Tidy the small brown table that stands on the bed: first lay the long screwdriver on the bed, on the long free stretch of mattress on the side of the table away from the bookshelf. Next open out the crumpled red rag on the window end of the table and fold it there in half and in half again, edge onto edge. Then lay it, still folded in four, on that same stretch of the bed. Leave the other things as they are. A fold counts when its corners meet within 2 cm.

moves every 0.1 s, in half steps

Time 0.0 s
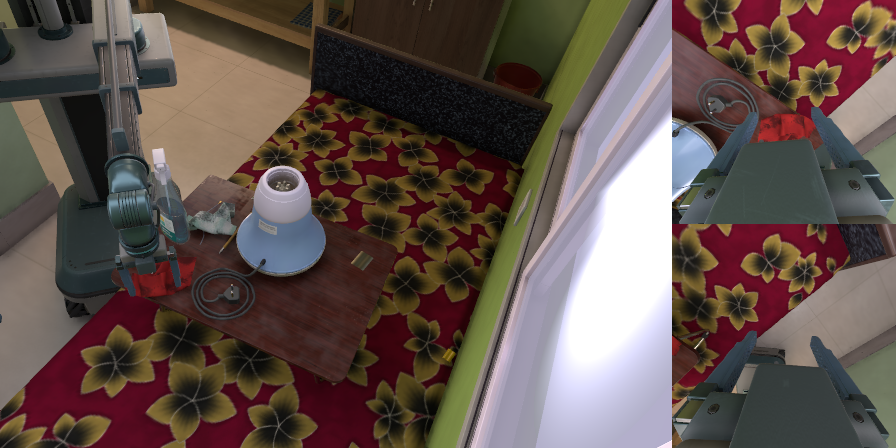C549 R349733360499600499405499468080e342670385 L430733388500600500405500468080e423670412

R499496502 L499496502500500500462
R503496502501498498500 L504496508500504500500
R510496503501494498500 L508496519500512500500
R519496504501488496500 L516496532500520500500
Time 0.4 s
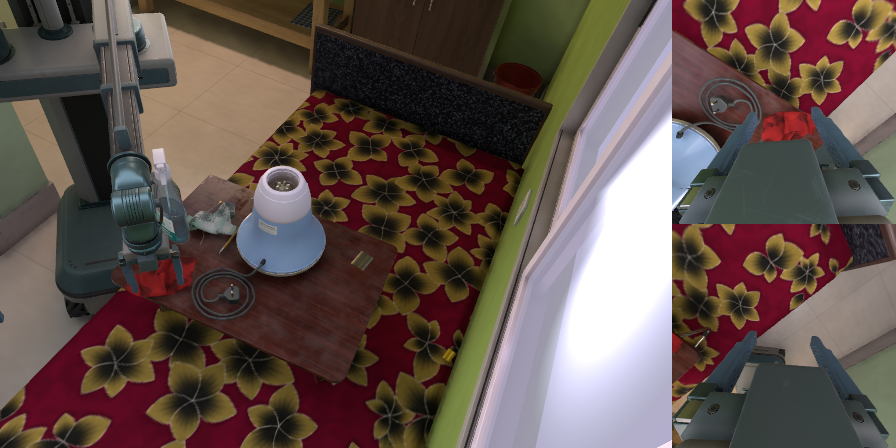C549 R351733360500600500406501465080e343670384 L431733390500600500403500474078e423670414

R525496507503482492500 L522496544500528500500
R525494507505480494500 L526496552500532500500
R528494506503480492500 L527496553500534500500
R528494506504480491500 L527496553500534500500
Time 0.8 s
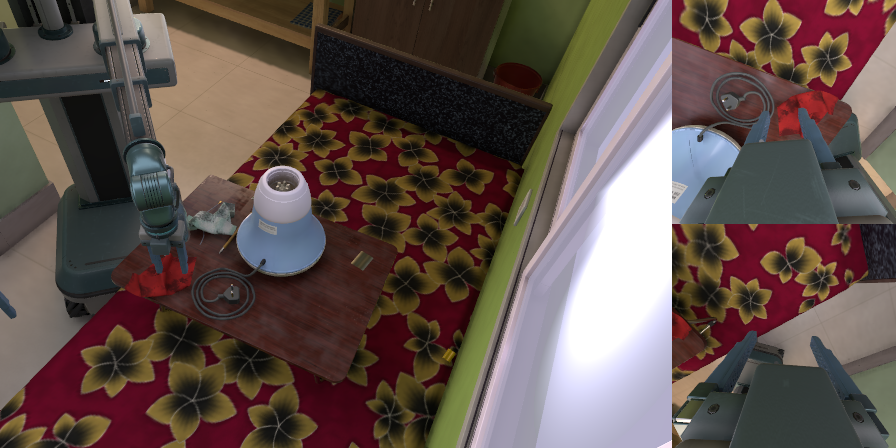C549 R357733362506600504413507451080e345670383 L437733401500600500400500498042e427670423

R528494506504480491500 L529496552500534500500
R528494506503480492500 L527496553500534500500
R530494507502478491500 L528496556500532500500
R528492506502478491500 L530496563500528500500
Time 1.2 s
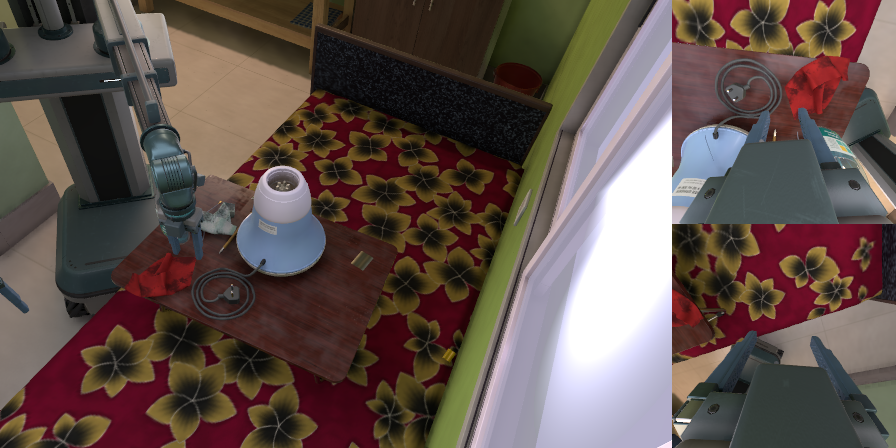C549 R363733363511599508422513438080e348670382 L443733413499600500403500523042e432670435

R528492506503480490500 L533496573501522498500
R528492506503482490500 L536496582501516498500
R528492506502480491500 L537496591500512500500
R528492506502480491500 L539496595500510500500
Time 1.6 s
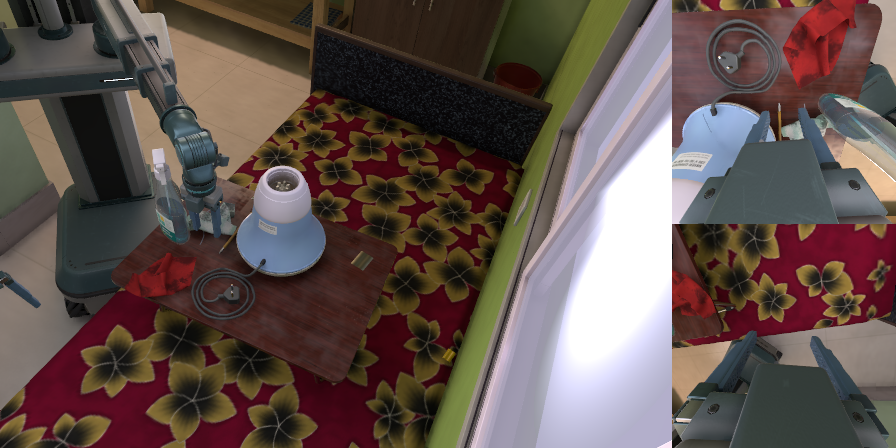C549 R370732364516598512434520428080e350670380 L451733431500600500406500534042e438670451

R528492506503480490500 L540496596500510500500
R528492506501480488500 L540496593500508500500
R528492506500480490500 L540496590498508499500
R528492506500482490500 L538496582496506502500
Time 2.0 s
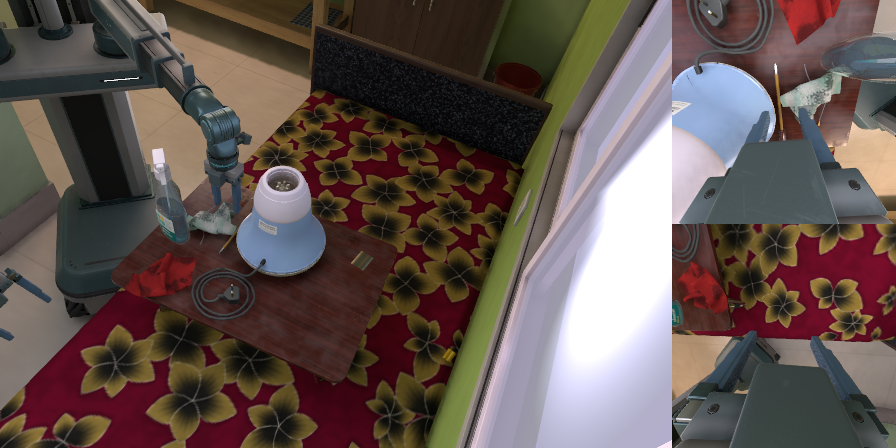C549 R376731365521596516447525419080e353670379 L460733451499600499408500540042e444670470

R528490506501482488500 L539496575492504504500
R528490506500480487500 L541496566489502504500
R528490506498480489500 L539494562489500504500
R528490506498482489500 L538494559488500506500
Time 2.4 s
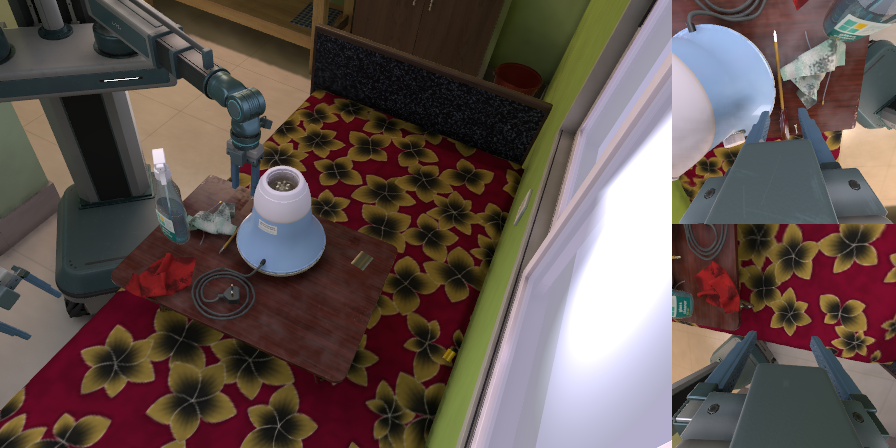C549 R382730366527594519462529412080e356670378 L468733465495599491409500541042e452670487

R526490505500482487500 L539492557486500505500
R524490505500484490500 L535492549486500505500
R518492503500488493500 L525492539492500504500
R510492503499492494500 L515494524496500502500
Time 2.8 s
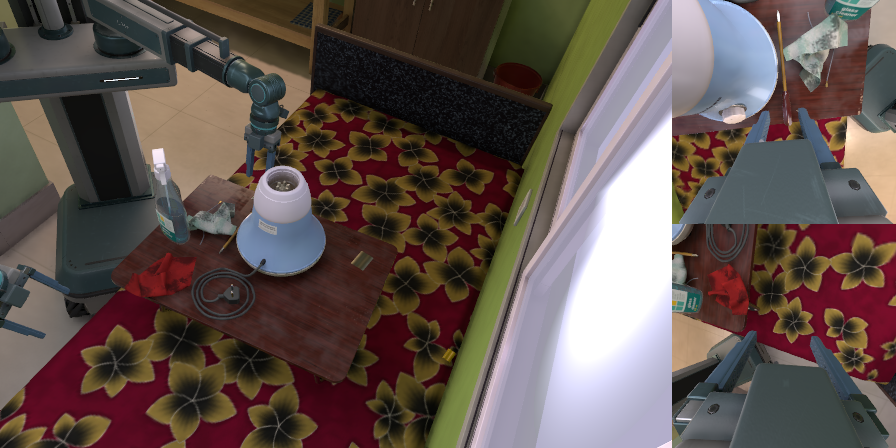C549 R387729367531592522473531409080e358670376 L475732475492598482409500542042e460670500

hold
hold
hold
hold
R499498502 L499498502
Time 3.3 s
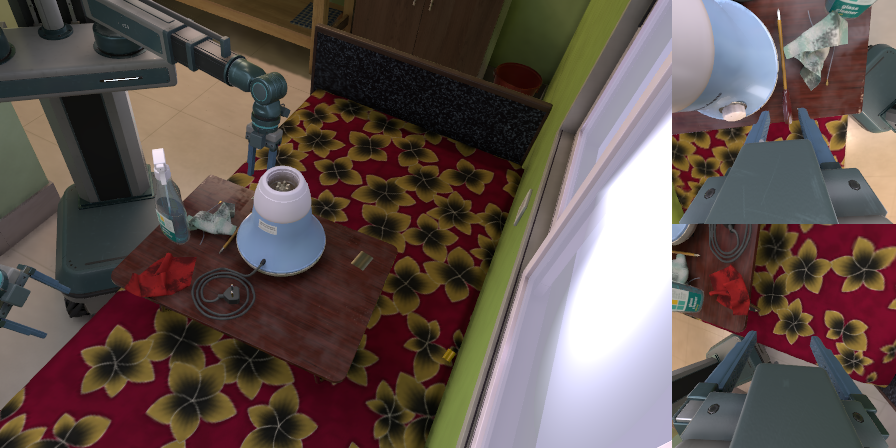C549 R387728367532592522474531408080e358670376 L475732475492598482409500541042e460670502

R499508502e501512498 L499508502e500512500
R499524502e500528497 L499526502e500528500
R497540500e501540498 L499540502e500540500
R497548500e503544500 L499548502e500544497
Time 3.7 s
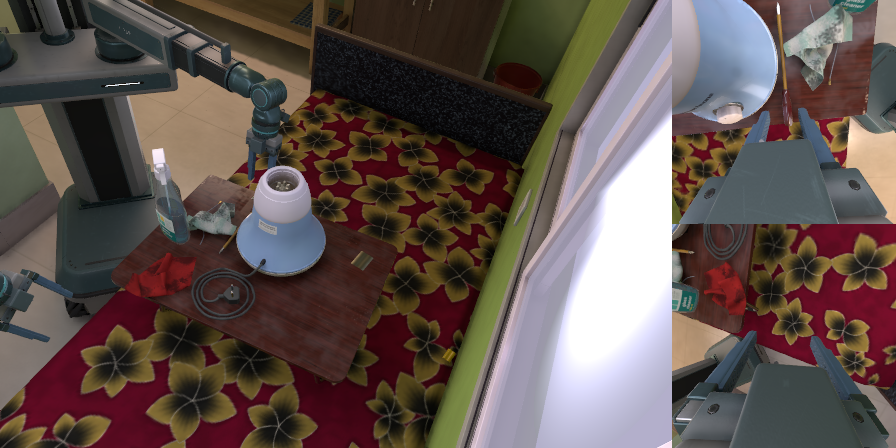C549 R387734367531592522474531408080e359676376 L475737475492598482409500541042e460676502

R499548502e504544501 L499550502e500544497
R499542502e501544498 L499544502e500544500
R499528502e498534496 L499530502e500534503
R499510502
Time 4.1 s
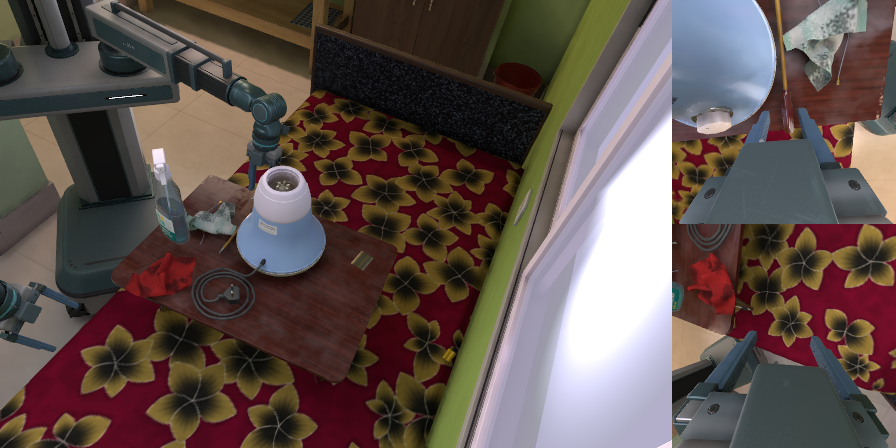C549 R387743367531592522474531408080e358685376 L475747475492598482409500541042e460685502

hold
hold
hold
L490498497
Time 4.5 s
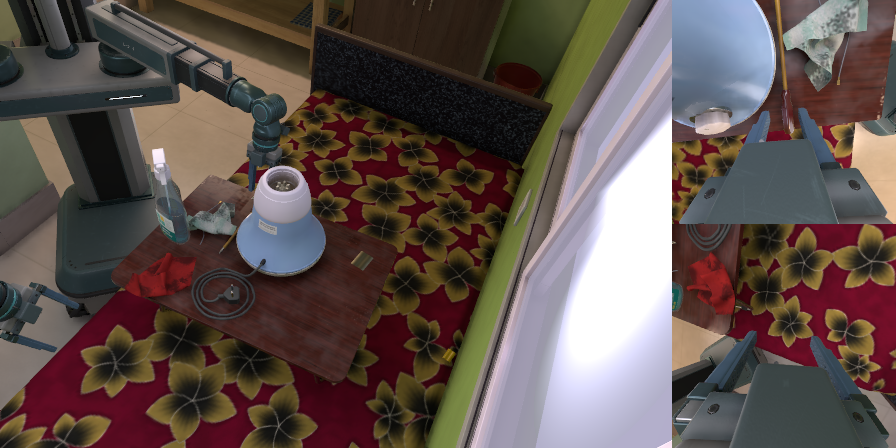C549 R387743367531592522474531408080e359685376 L475747476492598482409500541042e460685502

L484498495
L488496496
L496496499
hold
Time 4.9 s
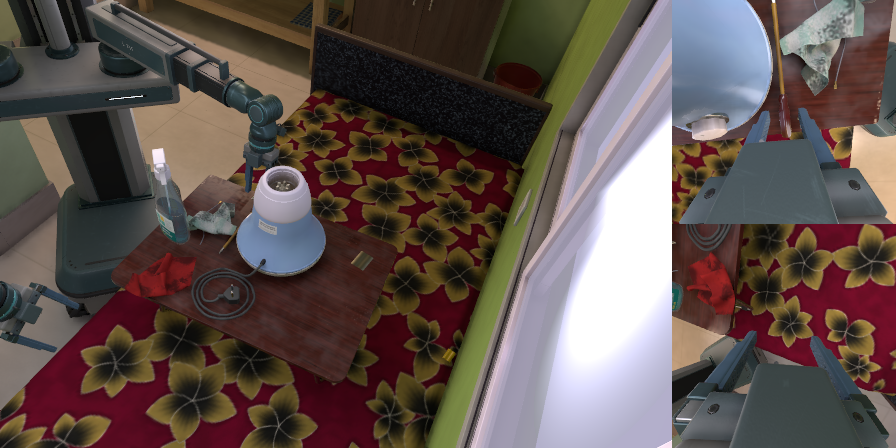C549 R387743367531592522474531408080e359685376 L473747474492598482409500541042e458685501

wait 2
L499498502
R497506500e500510497 L499506502e502510501
R497524500e500528497 L499524502e500528503
R499540502e501540498 L499540502e500540500
R499546502e503544500 L499546502e500544500
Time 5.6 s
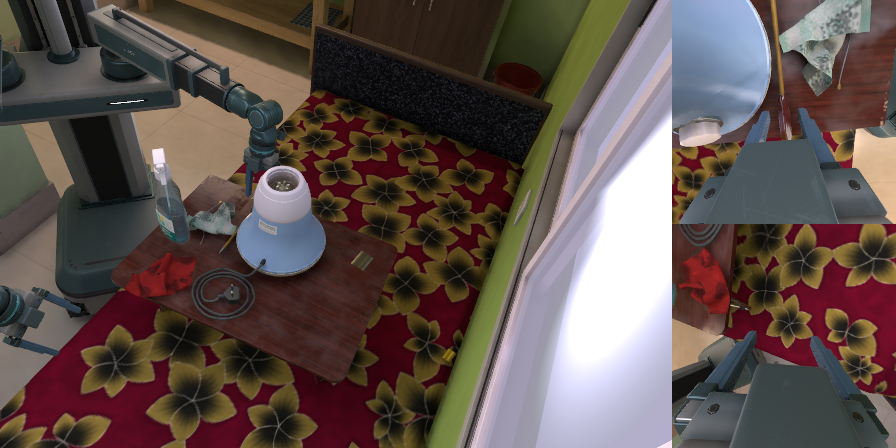C549 R387748367531592522474531408080e358690376 L473752475492598482409500541042e458690501

R499544502e503544500 L499544502e500544500
R499536502e500540497 L499536502e502540501
R499518502e500524497 L499520502e502524501
hold
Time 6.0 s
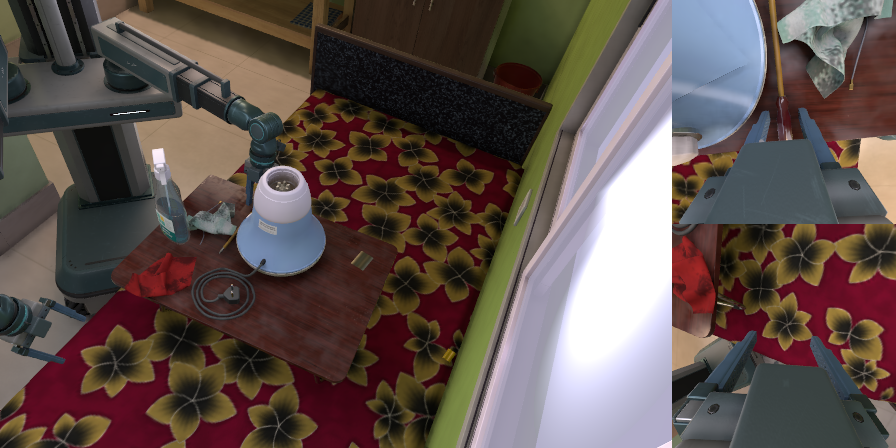C549 R387756367532592522474531408080e358698376 L473760475492598482409500541042e458698501

R499496502
L500498500
hold
L499498502
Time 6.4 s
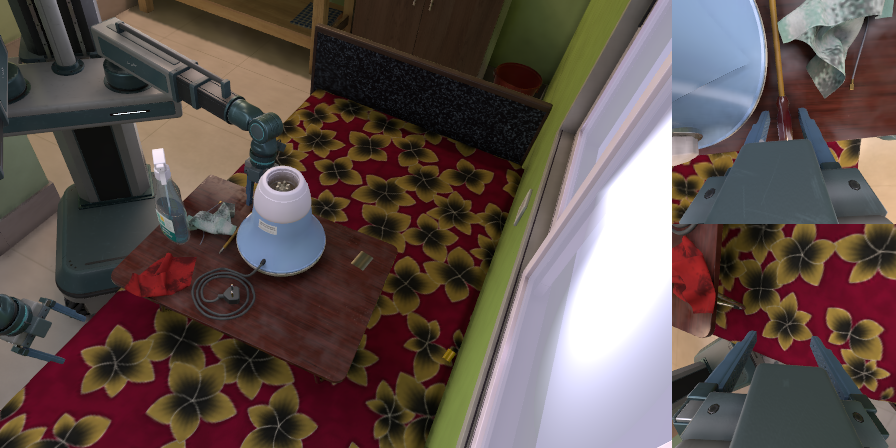C549 R387756367531592522474531408080e358698376 L474760475492598482409500541042e459698501

hold
hold
hold
R499498502 L499498502
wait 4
R500496500 L497496500
hold
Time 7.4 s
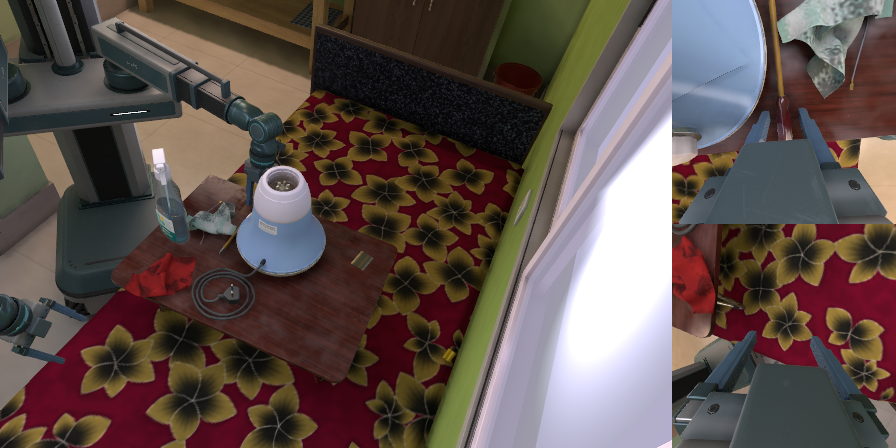C549 R387756367531592522474531408080e359698376 L473760475492598482409500541042e458698501

hold
L499496502500500500460
L499496502500500500460
L499496502500500500460
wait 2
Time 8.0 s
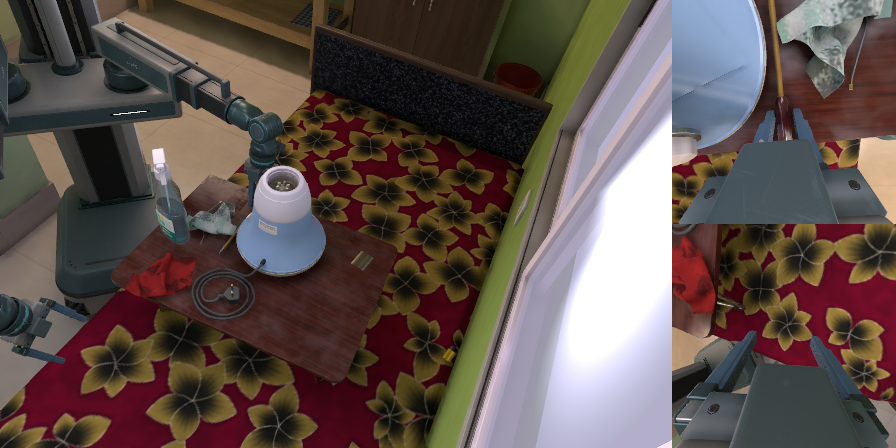C549 R387756367531592522474531408080e359698376 L473760475492598482409500541021e458698501

L500496500500500500474
hold
hold
L499496502
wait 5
R497490500e498494499 L499490502e499494502
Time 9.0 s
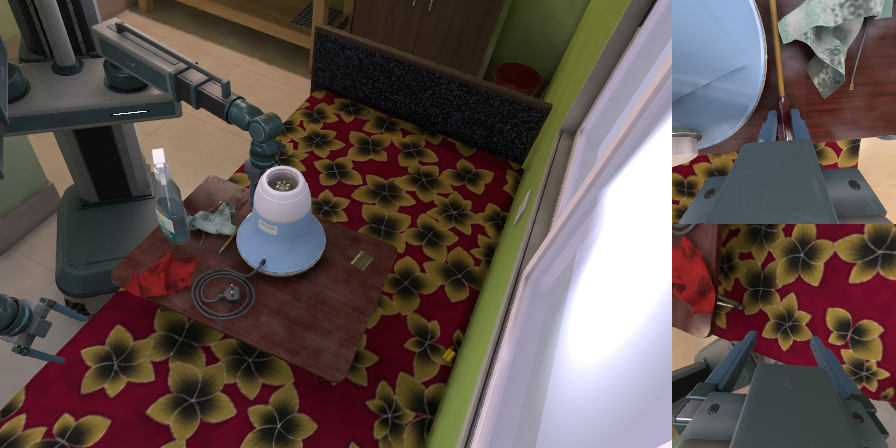C549 R387756367531592522474531408080e359698376 L473760475492598482409500541020e459698501

R497476500e498480499 L499476502e499480502
R499460502e498466499 L499460502e499466502
R499450502e498458499 L499450502e499458502
R499450502e500456500 L499450502e499456502
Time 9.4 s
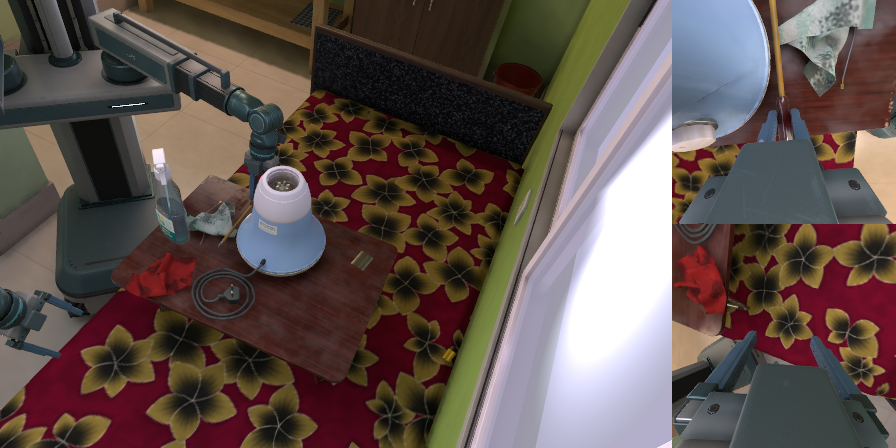C549 R387748367532592522474531408080e358692376 L473752475492598482409500541020e459692501

R499462502e500466500 L499462502e499466502
R499480502e500482500 L497478500e498482499
hold
L499498502
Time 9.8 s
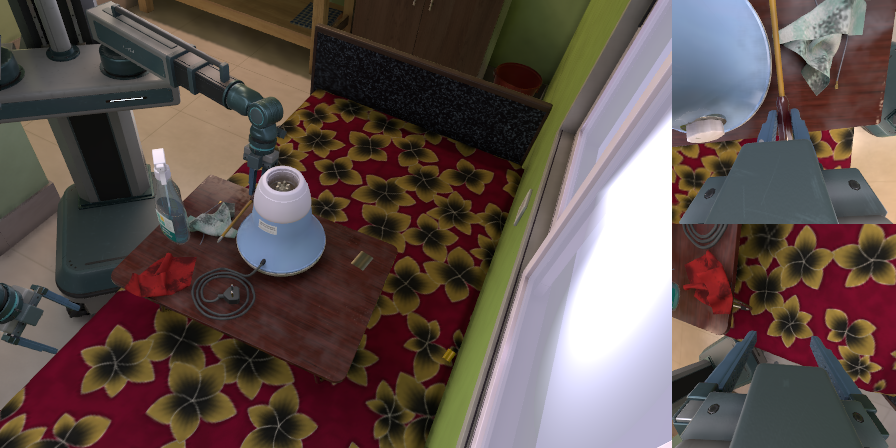C549 R387745367531592522474531408080e359687376 L473749475492598482409500541020e459687501

hold
R499496502
hold
R503494502500496497500 L507496518
R512492504499490494500 L517496538
R524490505498486489500 L529496562
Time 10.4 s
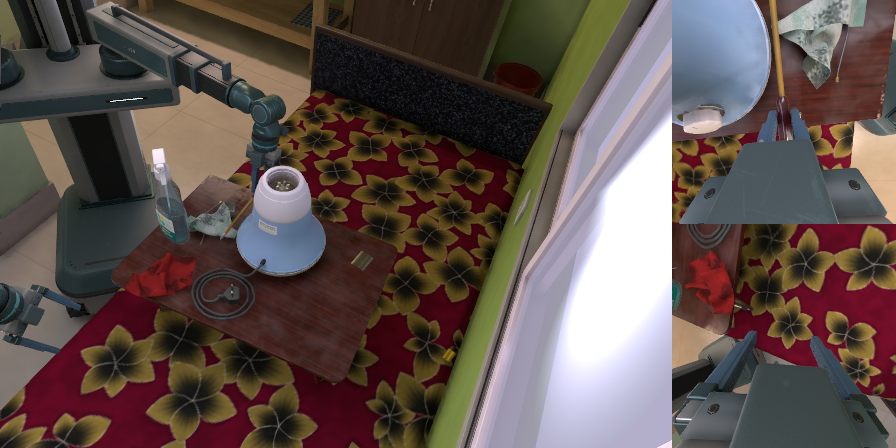C549 R389745367532592523478531408080e359687376 L475749479492598482409500541020e460687504

R531486506498480486500 L538496582
R534484508498478483500 L546496592
R535484507498478483500 L546498595
R535484507498478483500 L546498595
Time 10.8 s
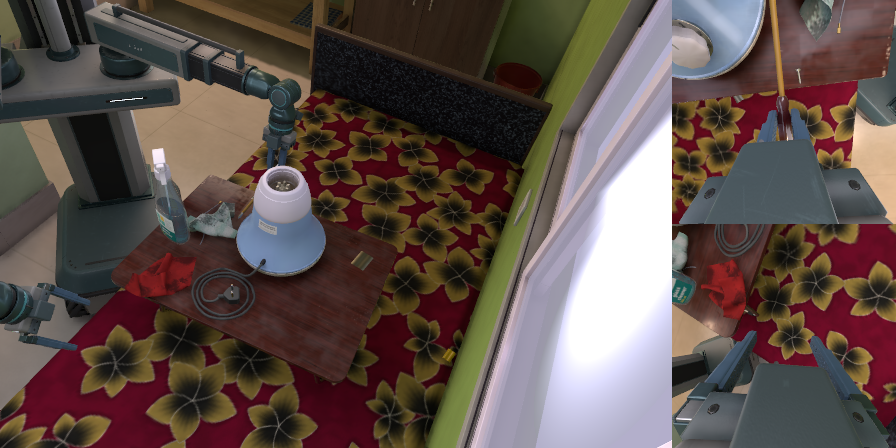C549 R396742368539588528496531405080e362687374 L485748498491598482409500541020e467687520

R534484505496478482500 L544498594
R532482507496480482500 L540496596
R534480508496480482500 L536496598
R532480507497480480500 L534496598
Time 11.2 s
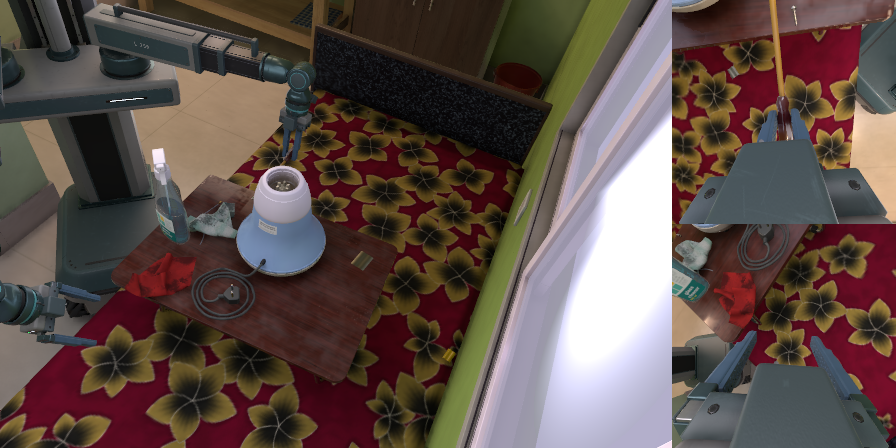C549 R404739370545583532516528405080e366687373 L494748518491598482409500542020e475687537

R532480507496480479500 L531498599
R532480507496480479500 L531498599
R532478507494480481500 L531496599
R531476506496482479500 L531496599
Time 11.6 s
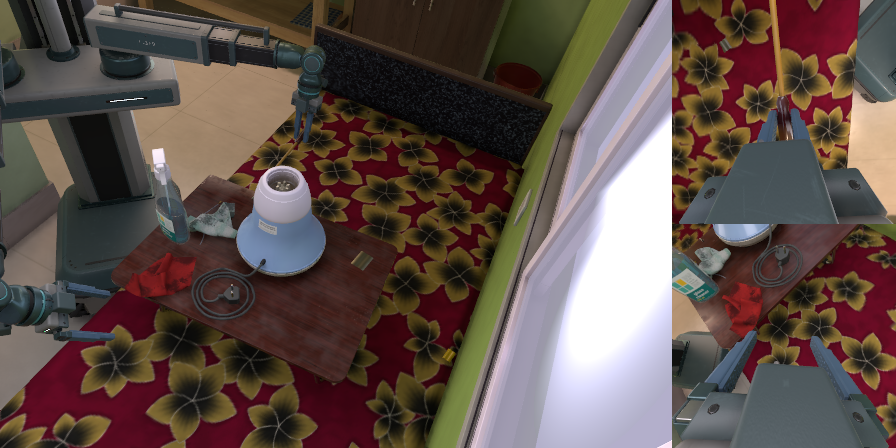C549 R411736371551577537534521408080e369687371 L501749540492598482409500542020e481687554

R532476507496482479500 L530496600
R532476507494484478500 L530498600
R532476507494484478500 L530498600
R531474506494484478500 L530498600
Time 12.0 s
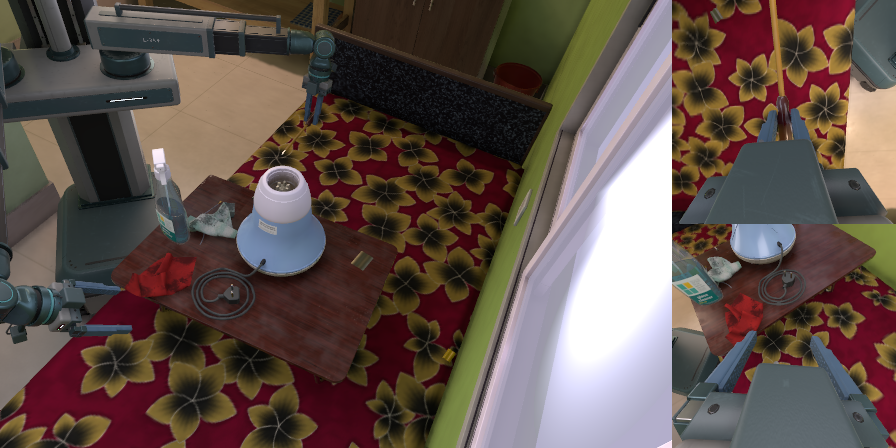C549 R419731372558570541548511413080e372687369 L507748562492598482409500542020e488687572

R531472506494484478500 L529498597
R524476505496488479500 L524498584
R516480505496492485500 L517498560
R509488502499494492500 L508496536
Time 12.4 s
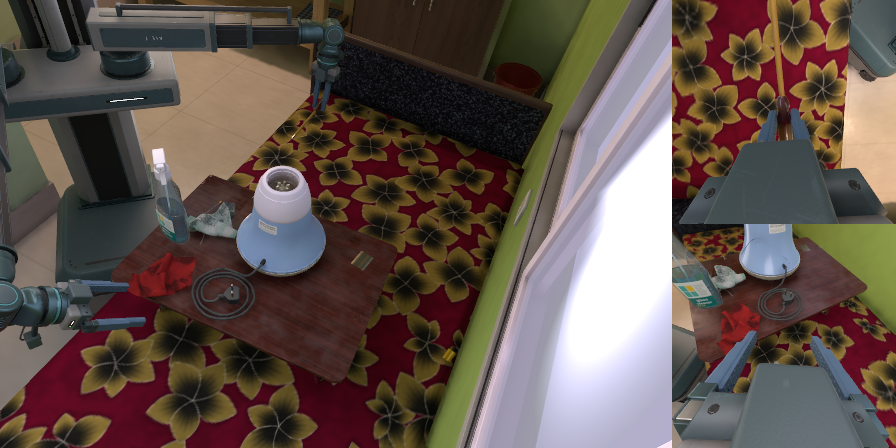C549 R425727373563563545557501418080e374687368 L513749579492598482409500542020e493687587

R502492501
hold
hold
hold
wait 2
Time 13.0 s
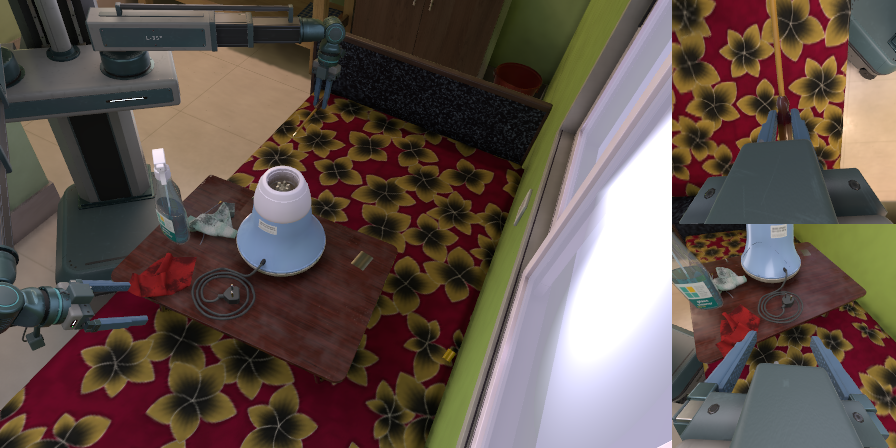C549 R425726373563562546558501419080e375687368 L513749581492598482409500541020e494687588

R494496501
hold
R496496502
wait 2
L499498502
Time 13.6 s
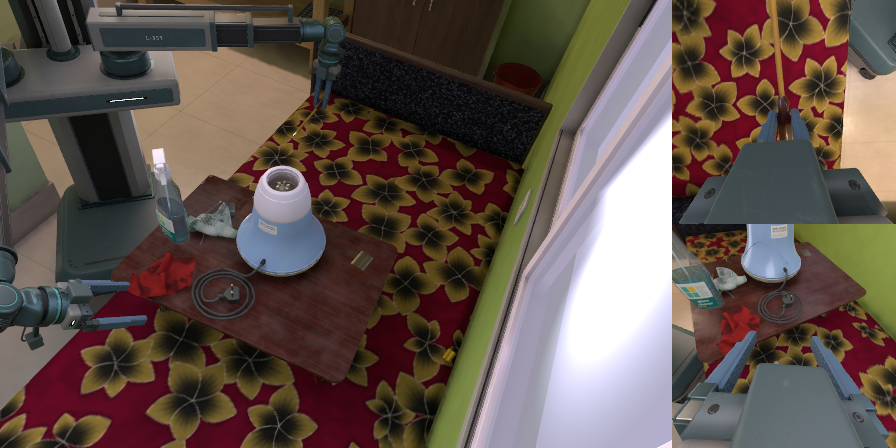C549 R425726374563562546558501419080e375687368 L513749581492598482409500542020e494687588

R499502502e499506502 L499502502e500506503
R497512500e499516502 L497512500e500516503
R497522500e499526502 L497522500e499526502
R497530500e499534502 L497530500e499534502
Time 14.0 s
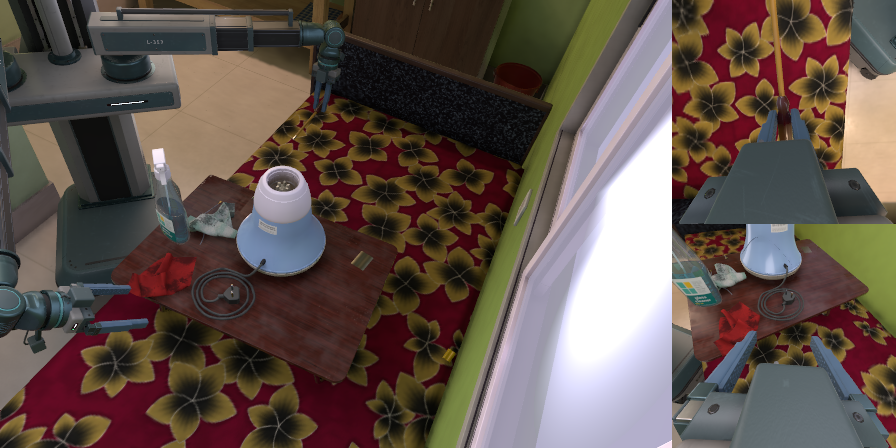C549 R425730374563562546558501419080e375690368 L513753581492598482409500541020e494690588

R499538502e500538503 L499538502e500538500
R499546502e500544503 L499546502e498544499
R497552500e502544504 L497552500e497544498
R497550500e502544504 L497552500e497544498
